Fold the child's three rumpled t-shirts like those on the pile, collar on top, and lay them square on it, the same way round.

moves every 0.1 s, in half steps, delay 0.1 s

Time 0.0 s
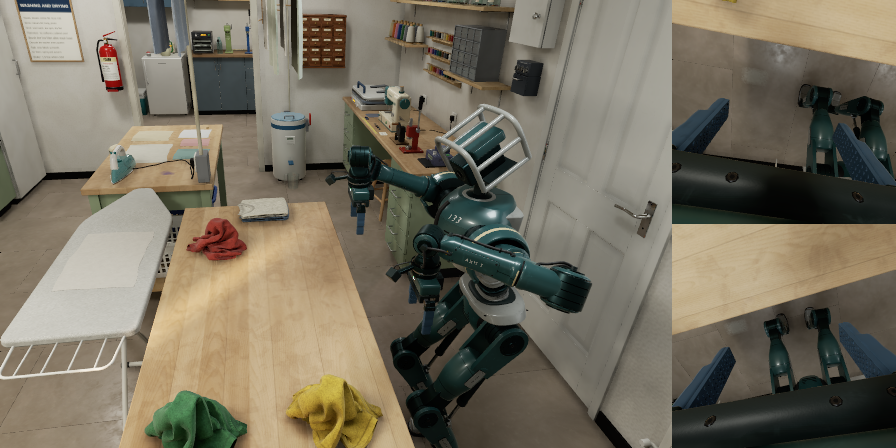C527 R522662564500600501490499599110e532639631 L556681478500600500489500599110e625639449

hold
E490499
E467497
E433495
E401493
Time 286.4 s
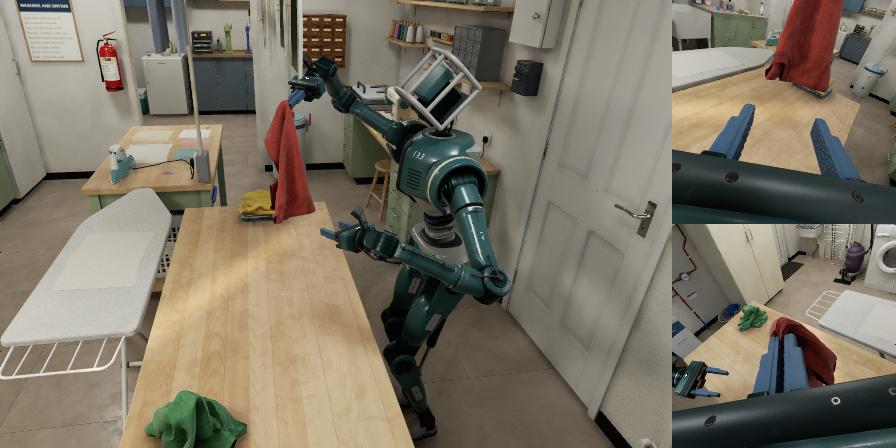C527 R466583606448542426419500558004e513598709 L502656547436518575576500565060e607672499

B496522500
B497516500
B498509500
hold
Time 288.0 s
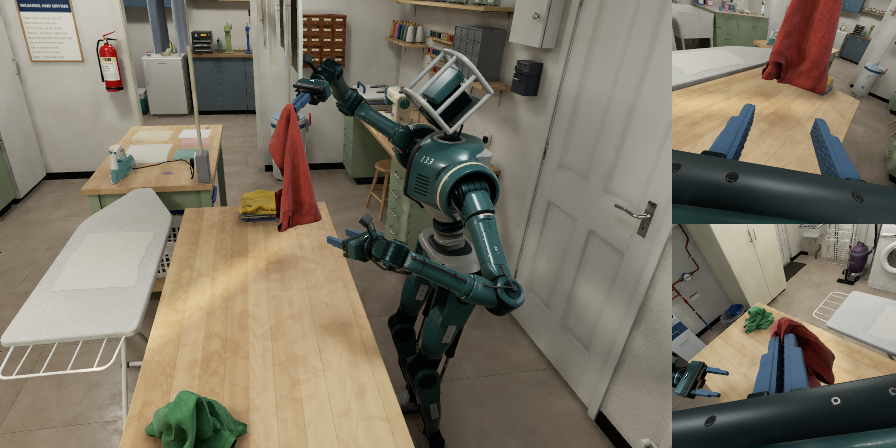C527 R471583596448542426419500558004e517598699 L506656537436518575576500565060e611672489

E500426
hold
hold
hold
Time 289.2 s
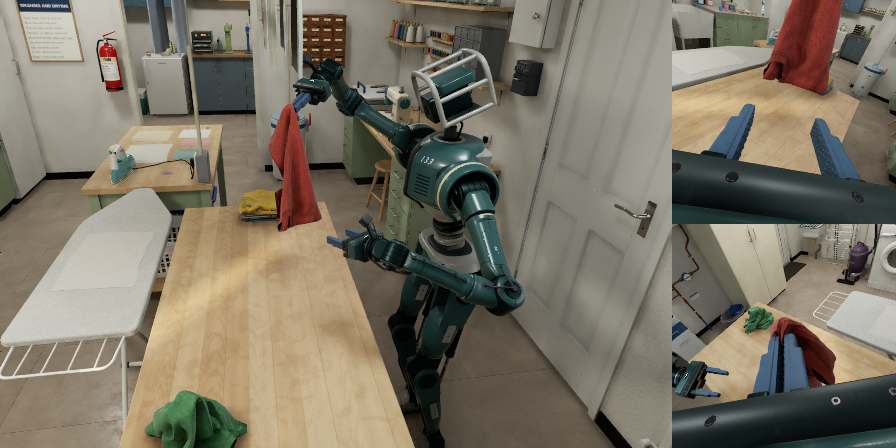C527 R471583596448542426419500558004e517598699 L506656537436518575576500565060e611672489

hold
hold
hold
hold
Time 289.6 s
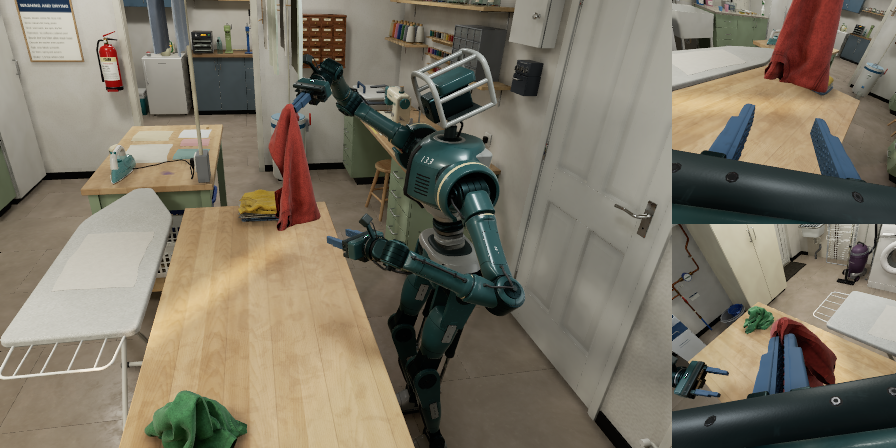C527 R471583596448542426419500558004e517598699 L506656537436518575576500565060e611672489

hold
hold
hold
hold
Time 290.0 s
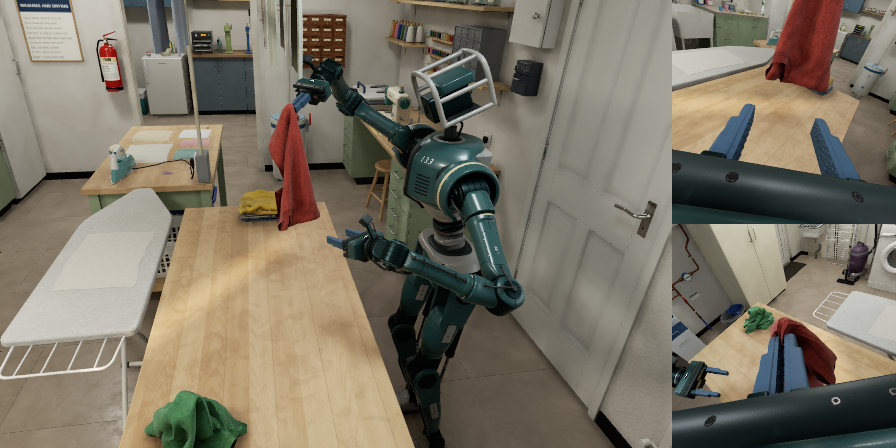C527 R471583596448542426419500558004e517598699 L506656537436518575576500565060e611672489

hold
hold
hold
hold
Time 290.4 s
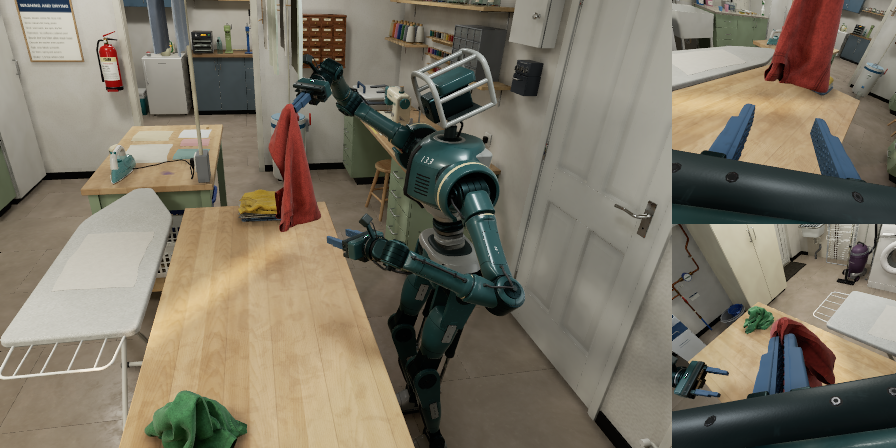C527 R471583596448542426419500558004e517598699 L506656537436518575576500565060e611672489

hold
hold
hold
hold
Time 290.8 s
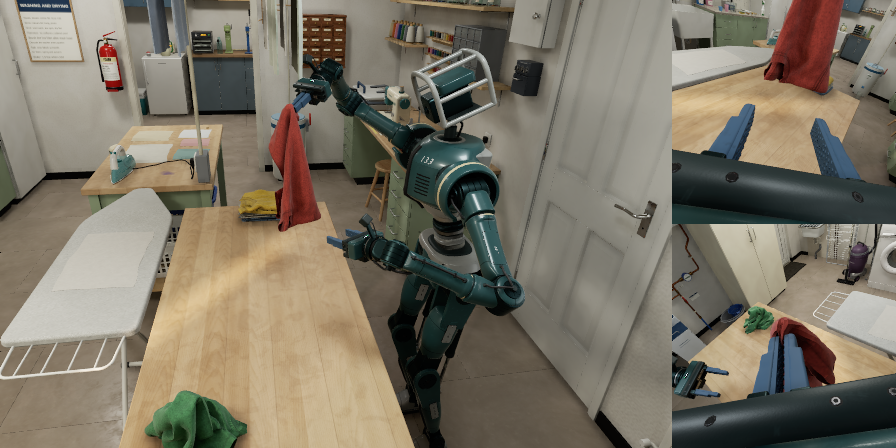C527 R471583596448542426419500558004e517598699 L506656537436518575576500565060e611672489

hold
hold
hold
hold
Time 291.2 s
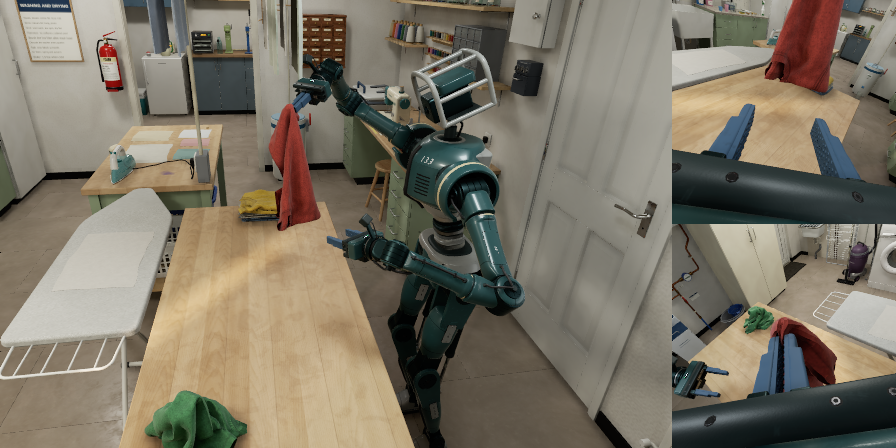C527 R471583596448542426419500558004e517598699 L506656537436518575576500565060e611672489

R500500500502498502500 L500498500500500500490
R500500500503498505500 L500496502
R500500500507496509500 L499492504
R502500500510492516500 L499490504502498500500
R500500500515488521500 L499486504502498502500
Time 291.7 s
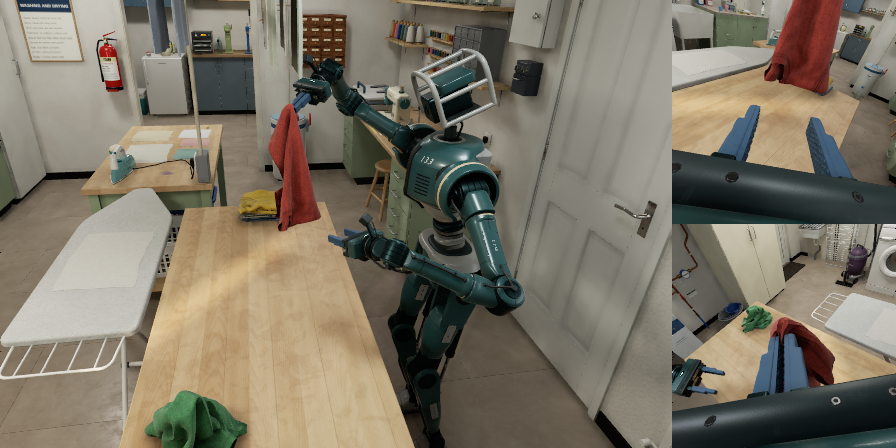C527 R470583596447542426418496557004e517598699 L506656537436518575576500565050e611672489

R498502500518488525500 L499482506502498502500
R496502499520486528500 L497480508502498502500
R498502502520486528500 L497480508502498500500
R497502504518488527500 L496480510502498500500
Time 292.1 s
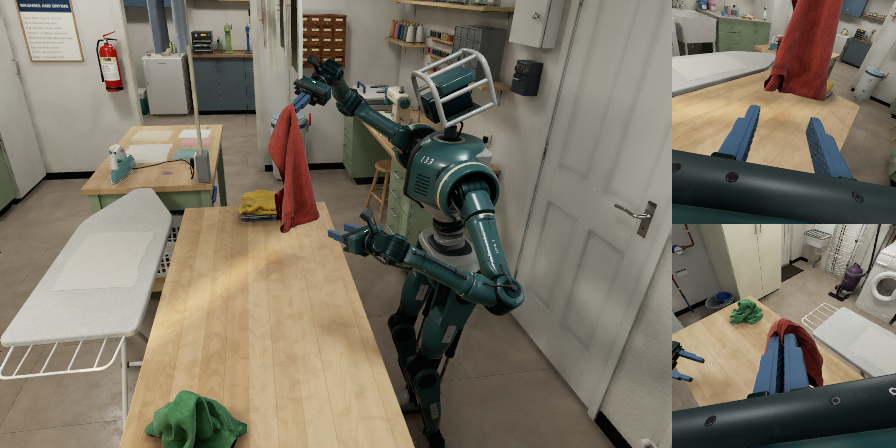C527 R470583596446542427416475547004e517599698 L505652538435516574575500566050e610671488

R497502504518488527500 L496480510502498502500
R498502502518486525500 L496480510502498502500
R498502500520486528500 L499480508502496502500
R498502500520488528500 L499478508
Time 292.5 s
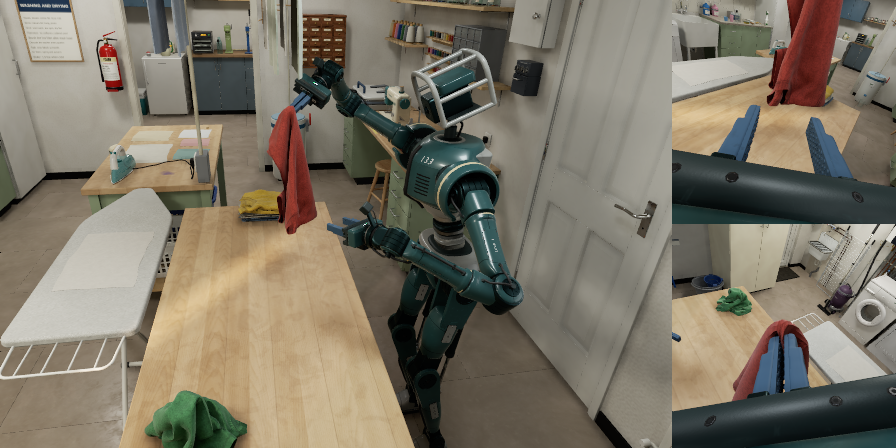C527 R469583597445541427419453534004e517599699 L504648540434515573574500567050e609669487

R500502502520488528500 L498476510504498503500
R500502502518486527500e503496505 L498476512
R498502502518486527500 L498478512502498502500
R498500500518486527500 L496480510502498502500
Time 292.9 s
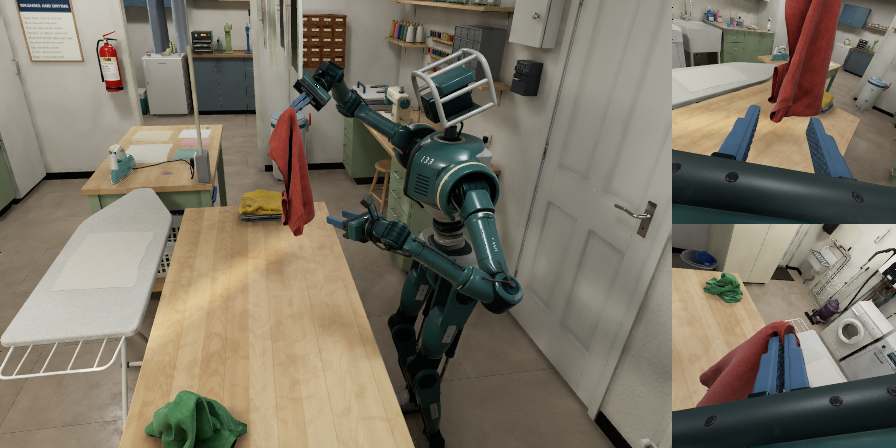C527 R469584597444540427428433519004e517599700 L504643542432512572573500568050e608667486

R498504500520488526500 L496480510502498500500
R496502501520488528500 L496480510502498500500e494480487
R498502502520486528500 L498478510502496502500
R498502500520486528500 L498478510
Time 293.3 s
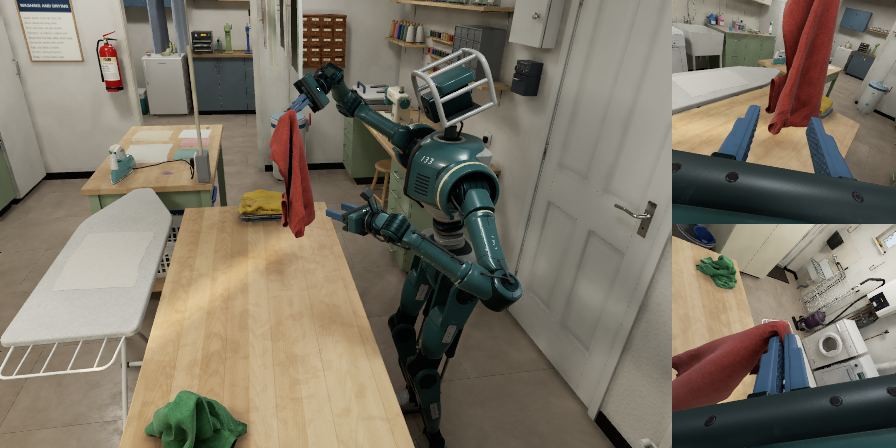C527 R468584597443538427442418502004e517600700 L503638545431511571572500570050e606664484

R498500500518488527500 L498476510502498502500
R498502498518488527500 L498478510504498503500
R498504500520488526500 L500480512
R498504500522488526500 L498480514502498502500
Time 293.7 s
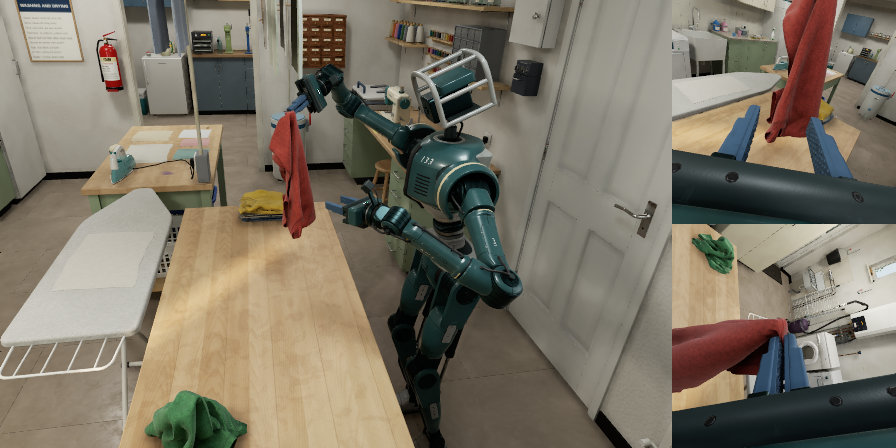C527 R467584597442537427460409486004e517601700 L503634547429509570570500571050e605660482

R498502500520488526500 L496478514502496502500
R498502500520488526500 L496476514
R498504500520488526500e504496503 L498476514502498500500
R498504500520488528500 L500476514502498502500
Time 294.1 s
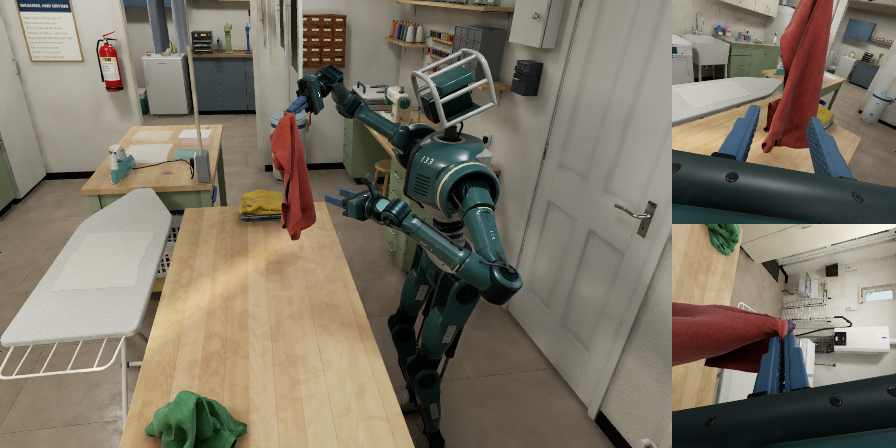C527 R467585597442537427480407469004e517601700 L502629550428507569569500572050e603655480

R498502500520488528500 L500478514502498502500e493472493
R498504500520488526500 L498478512502498502500
R498504500520488526500 L498476512502498502500
R498504500522488526500 L498476512502498502500
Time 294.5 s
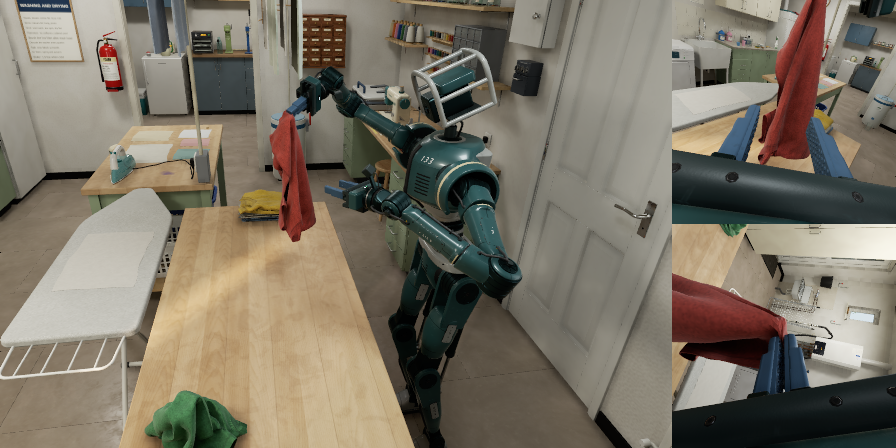C527 R466585597441536428502411454004e517600701 L502624552427505568568500573050e601650478

R498504500522488526500 L498474512502496502500
R498504498520488528500 L498474512
R498504500520488528500 L498474514502498502500
R498504500520488526500 L498474514502498502500
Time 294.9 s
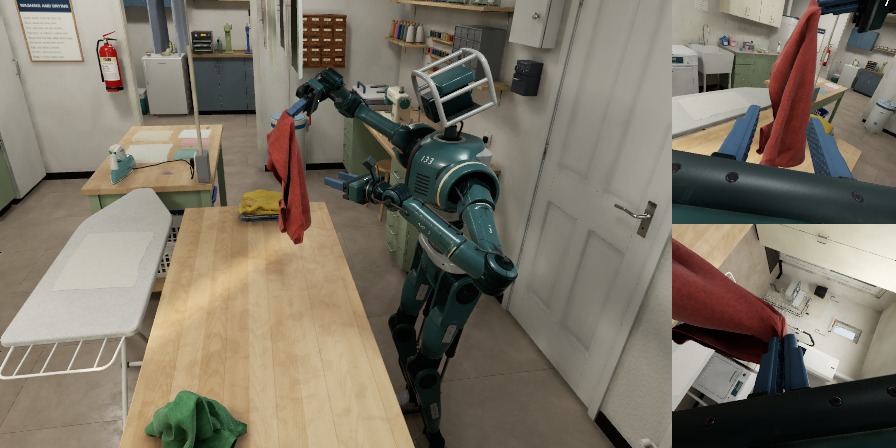C527 R466586597440535428523421443004e517601701 L501619555425504566566500575050e597648478

R498504502520488526500 L497474516502498502500
R498502500522488526500 L497474518502498500500
R498502500520488526500 L497476518502498500500
R498502498517490523500 L497480516502498502500
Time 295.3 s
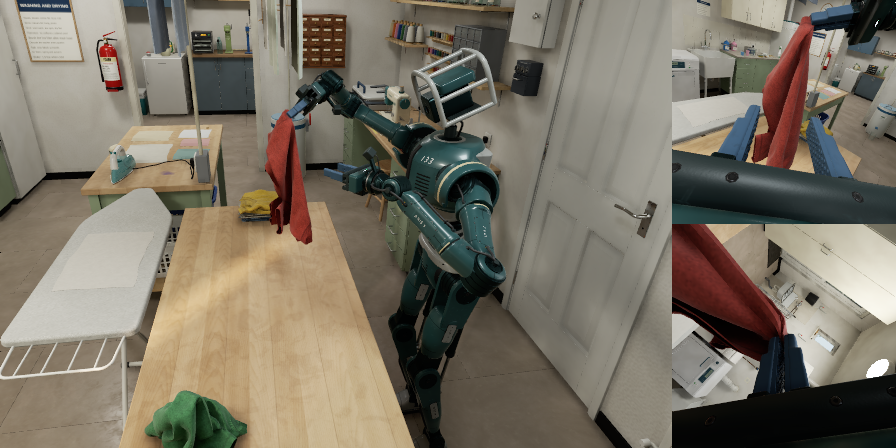C527 R466587597440534428543437435004e517601701 L501613558424502565565500576050e590650479

R498502500513492518500 L498484512502498502500
R500500500510494512500 L499490508
R500500500505496507500
L502498502
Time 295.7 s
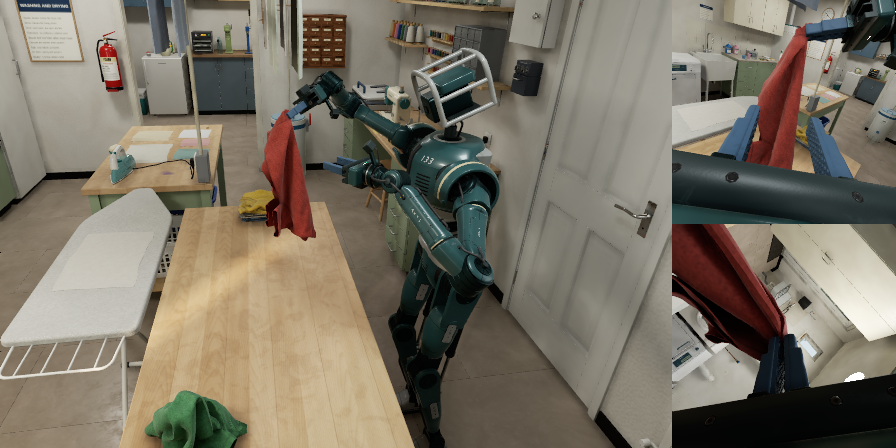C527 R465587596440534427555451432004e517601701 L500610561423501564564500577050e585651480

hold
L500500500
hold
R500500500502500500500
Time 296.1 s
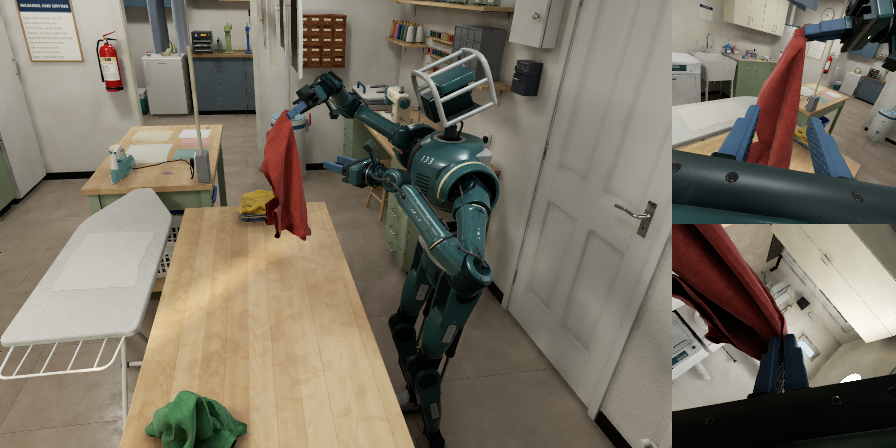C527 R465587596440533427556452432004e517601702 L500610561423501564564500577050e585651480

hold
hold
hold
hold
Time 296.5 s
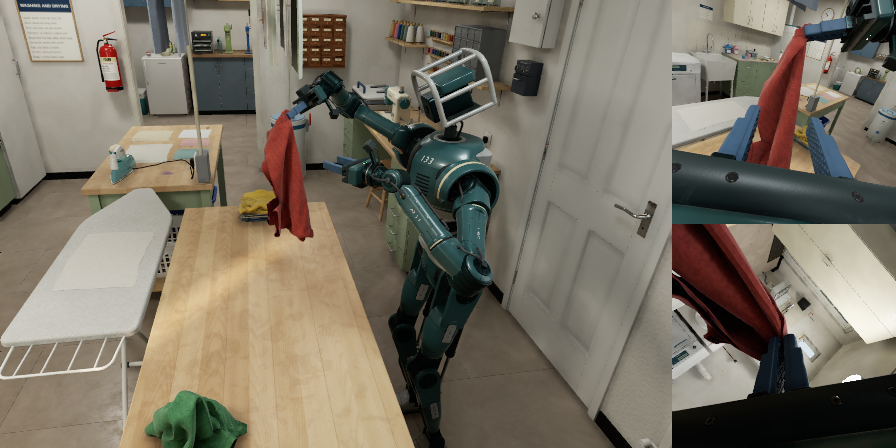C527 R465587596440534427556452432004e517601701 L500610561423501564564500577050e585651480

hold
hold
hold
hold
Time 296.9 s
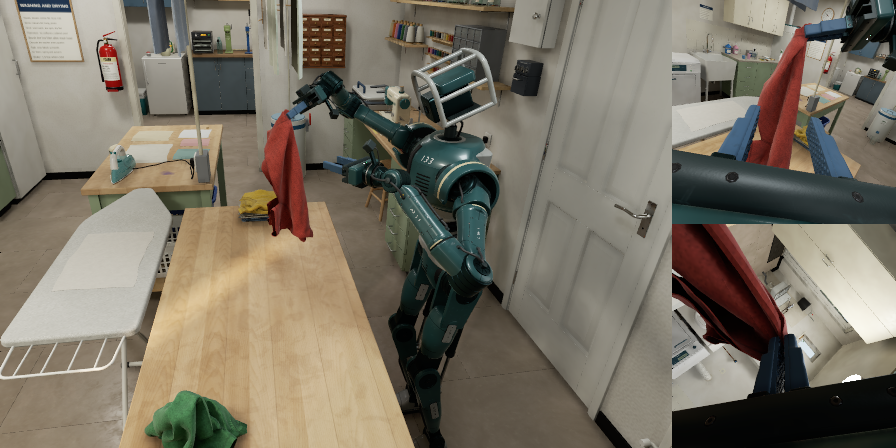C527 R465587596440534427556452432004e517601701 L500610561423501564564500577050e585651480

hold
hold
hold
hold
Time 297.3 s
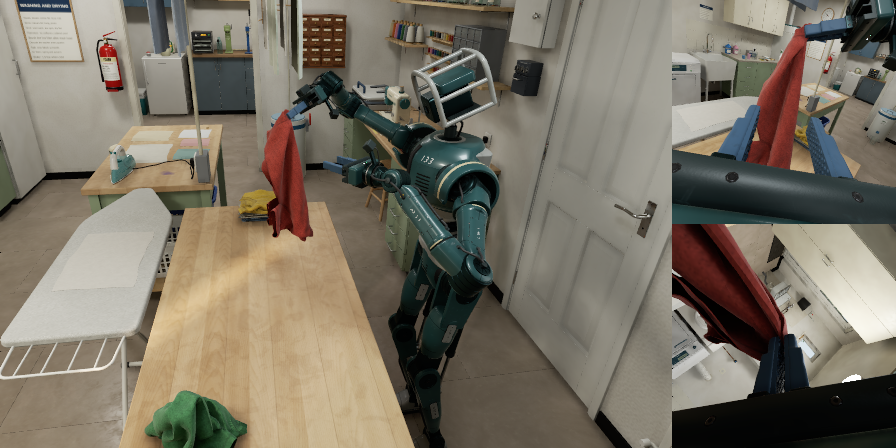C527 R465587596440534427556452432004e517601701 L500610561423501564564500577050e585651480

hold
hold
hold
hold
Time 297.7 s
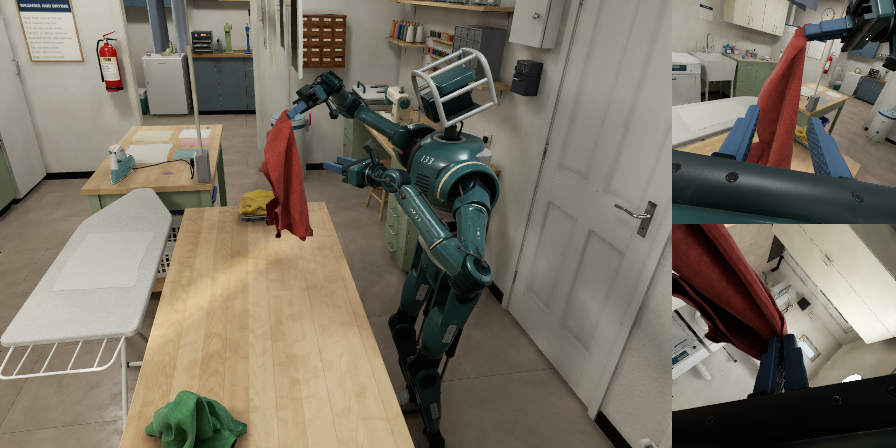C527 R465587596440534427556452432004e517601701 L500610561423501564564500577050e585651480

hold
hold
hold
hold
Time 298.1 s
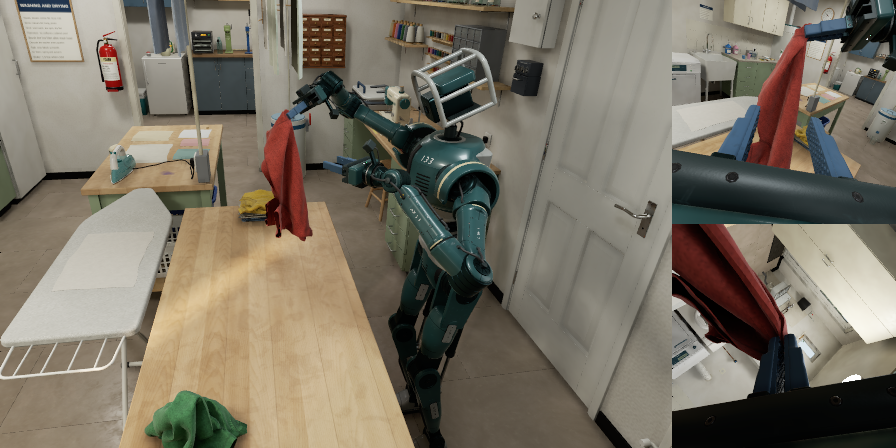C527 R465587596440534427556452432004e517601701 L500610561423501564564500577050e585651480

hold
hold
hold
hold
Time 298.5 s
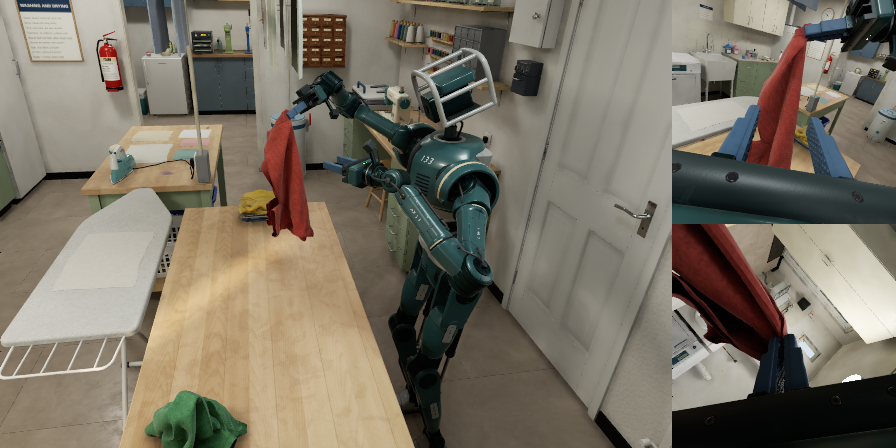C527 R465587596440534427556452432004e517601701 L500610561423501564564500577050e585651480

hold
hold
hold
hold
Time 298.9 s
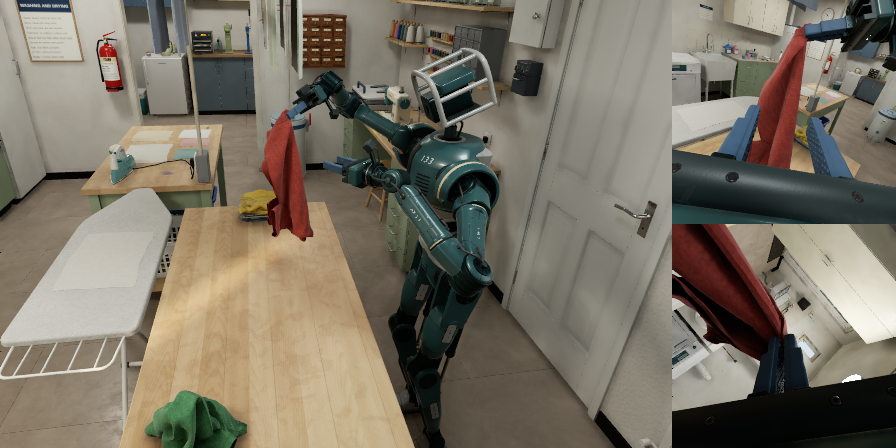C527 R465587596440534427556452432004e517601701 L500610561423501564564500577050e585651480

hold
hold
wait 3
R498500500500502500500 L500500500500498500500
R494500499500504500500 L498504502
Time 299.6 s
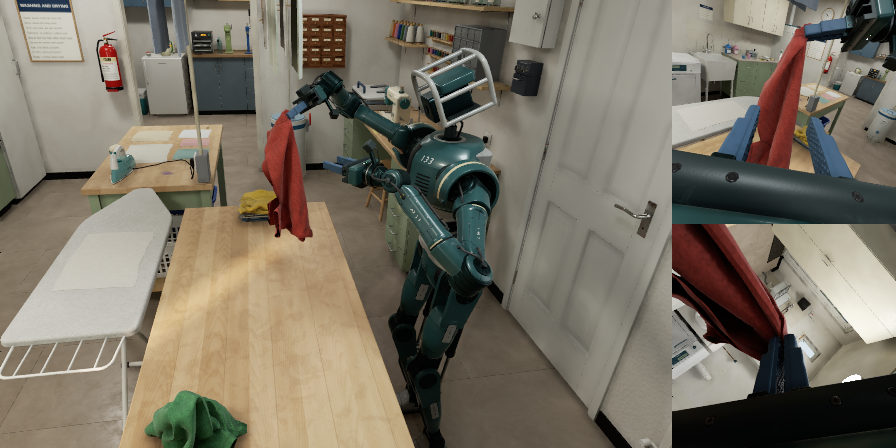C527 R465587596440534427556452432004e517601701 L500610561423501564564500577050e585651480

R490502500500510502500 L491508505500494500500
R486502500500514502500 L487512508500492500500
R482504499500520500500e502482486 L484514512500490500500
R478504500500524500500 L482518513500488500500
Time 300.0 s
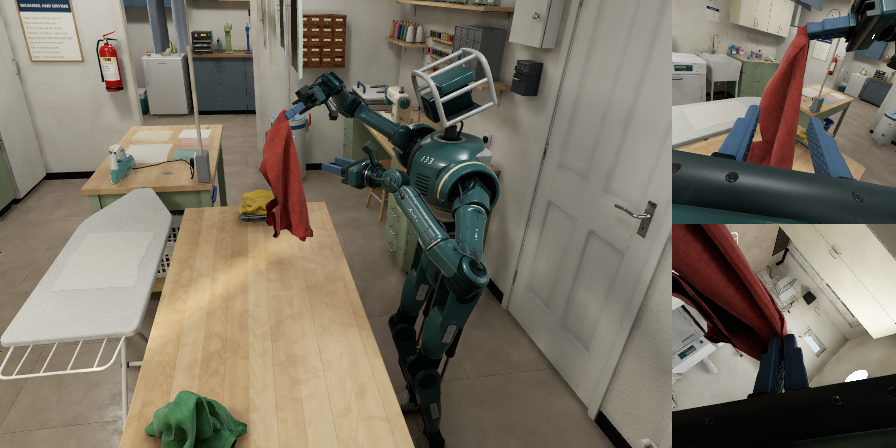C527 R463587596435533431551452429004e517600700 L498611562421501561561500579050e582653482

R475502502500528502500 L479518515500486500500
R475502502500528500500 L477518517500484500500
R476502500500526500500 L477518519500484498500
R478502500500526500500 L478518521500486498500
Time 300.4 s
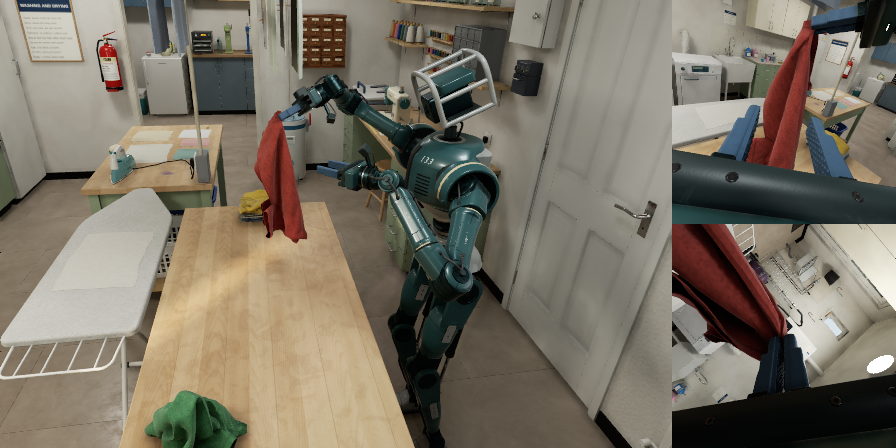C527 R458588596423533446535452420004e516595694 L493615566414501552552500586050e572662489

R477502502500528500500 L478516525500486500500
R477500502502528500500 L477512527500486500500
R477502502502526500500 L477510527500486500500
R480502501500526500500 L477508527500486500500
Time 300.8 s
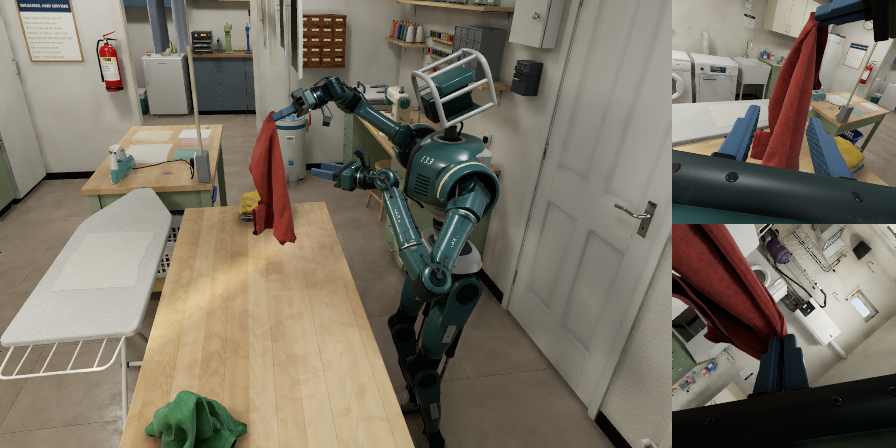C527 R453588597414534461520452415004e516593688 L489618570410501544544500590050e564666495

R480504501500526502500 L477506527498486498500
R477504502500526502500 L479504527498484498500
R477502502500526500500 L479502529500484500500
R479502503500528500500 L477500531500482500500
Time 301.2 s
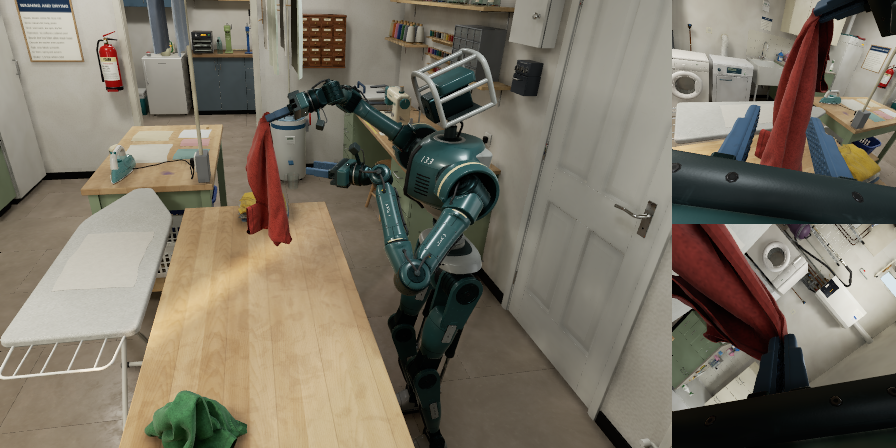C527 R449589597408533477504452412004e515590680 L484620576406502534534500594050e554669505

R481504503500528500500e501484454 L477500531500478500500
R481506503500526500500 L477500531500474500500
R481504503500526500500 L478500535500474498500e452490569
R481504503500526500500 L478500537500474498500
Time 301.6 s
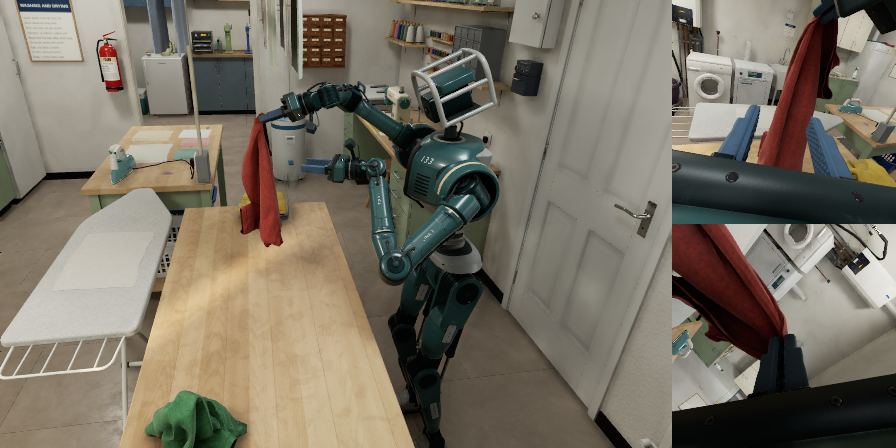C527 R444590598406533496487452413004e515588671 L479620582402502518518500598050e544670519

R482504501500526500500 L478500537500474500500
R484504501500528500500 L479500541500474500500
R484502501500528500500 L477500543500476498500
R483502503500526500500 L477502545500476498500
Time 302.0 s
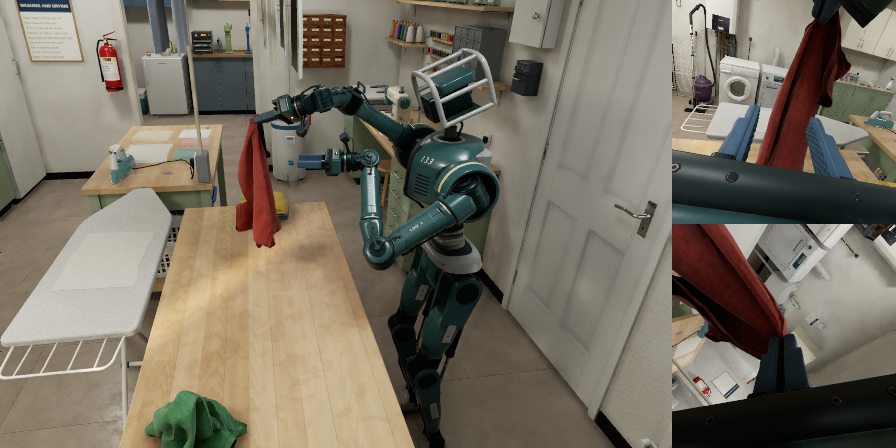C527 R440591598407533515470452418004e515588659 L474620591400502499499499600050e535667535

R483504503502526500500 L477500545500474500500
R486504502502526502500 L479498545500474500500e480468572
R486502502500526502500 L480496545500474500500
R488500502500526500500 L482496546500476500500
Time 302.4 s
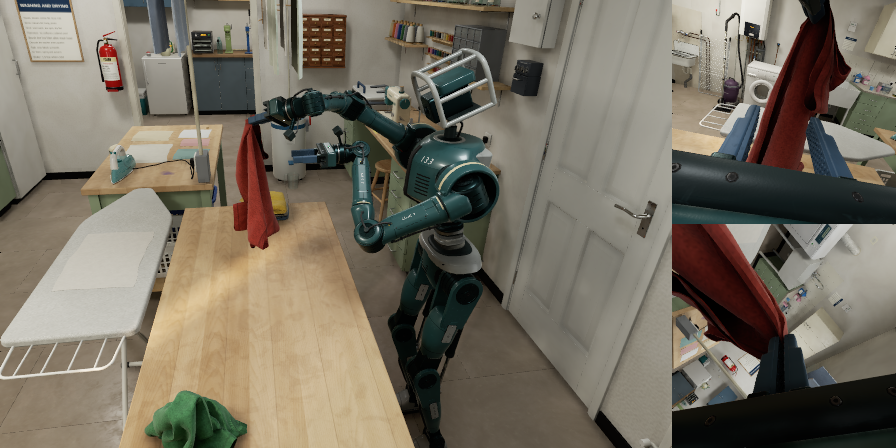C527 R437592599411533533455452425004e516590647 L469620600402503480480499598050e530662551

R489502502500522500500 L484498546500480498500
R492502501500518500500 L488500537500484498500
R494500501500512500500 L492498525500490500500
R498498500500506500500 L493500515500494500500
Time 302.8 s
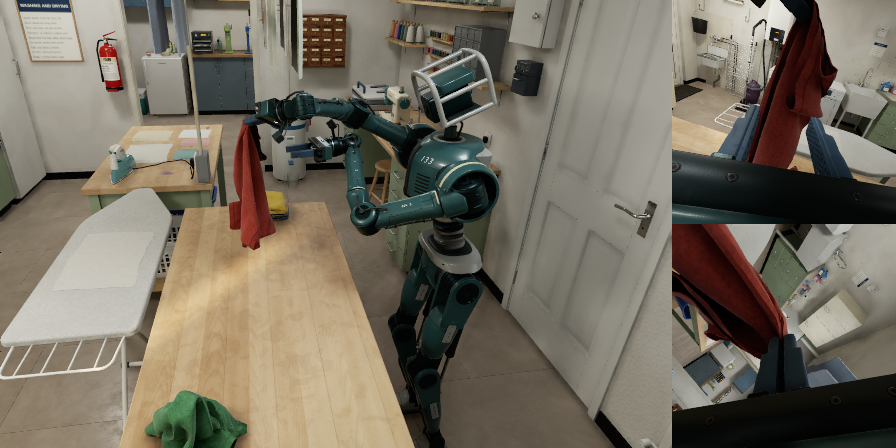C527 R435592599418533547443452434004e519593634 L466619609407504465465499594050e528656565

hold
R500500502
hold
R500500500500502500500 L500500500
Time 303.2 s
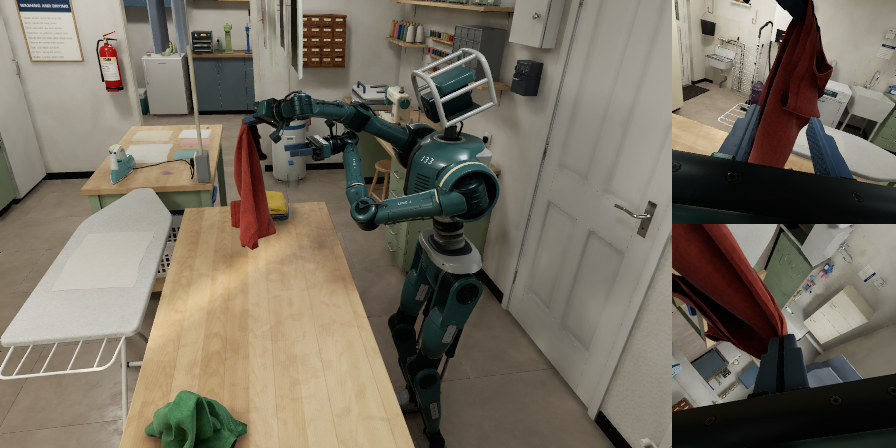C527 R434592600419533549441452435004e520594631 L465619611408504462462499592050e528654568

hold
hold
hold
hold
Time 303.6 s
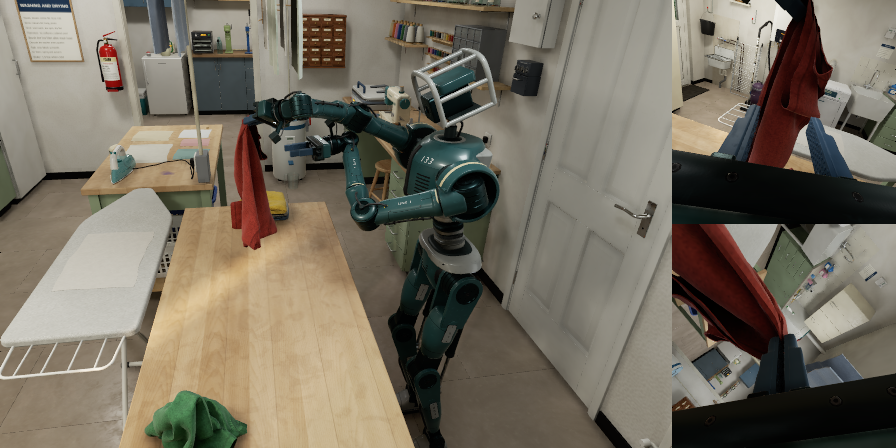C527 R434592599420533549440452436004e520595630 L465619611408504462462499593050e528654568

hold
hold
hold
hold
hold
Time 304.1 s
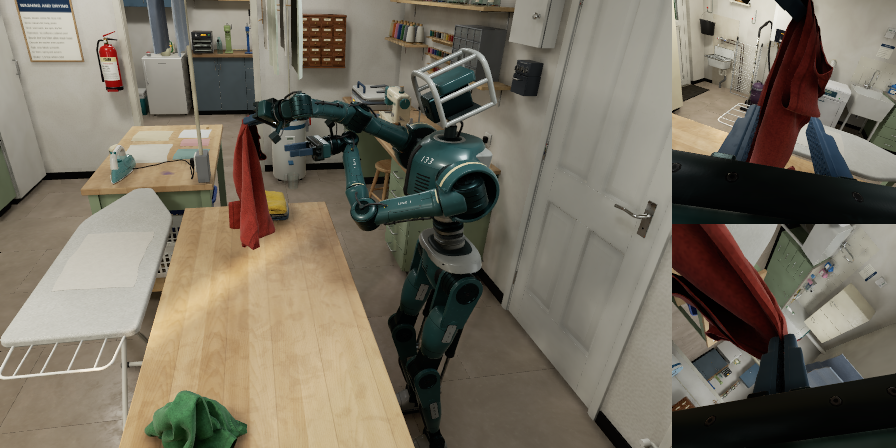C527 R434592600420533549440452436004e520595630 L465619611408504462462499593050e528654568

hold
hold
hold
hold
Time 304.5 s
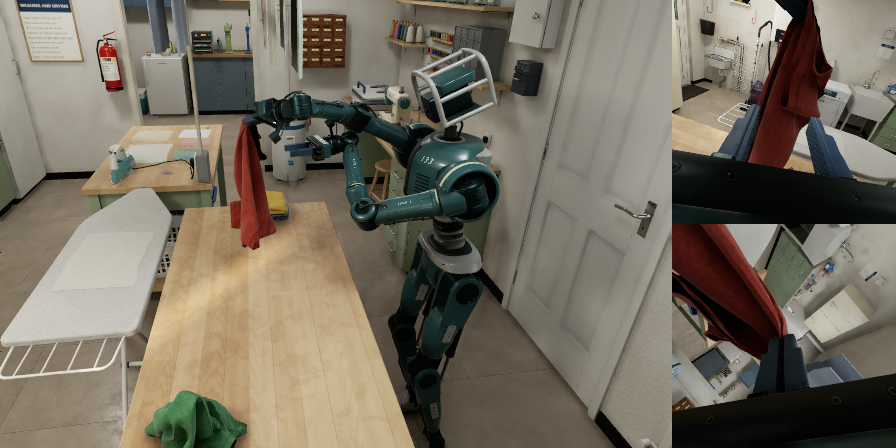C527 R434592600420533549440452436004e520595630 L465619611408504462462499593050e528654568

hold
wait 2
L500500498500502500492
L501500494500506500500
L502502488500512500500
